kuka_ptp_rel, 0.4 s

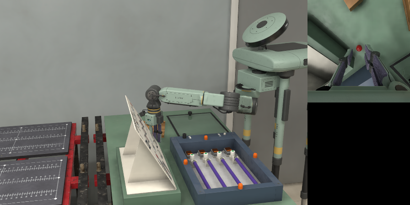R joints -44 110 90 82 71 93 22, 796 13 879, 0 0 -100, -87 -50 0, 34. Torso joints 554. Base. Camera 1512 1645 1675, -38 -87 -32, -91 41 -2

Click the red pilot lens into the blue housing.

PTP_REL {A1 -0.60, A2 -2.07, A3 1.68, A4 2.24, A5 1.83, A6 -2.52, A7 -0.95}
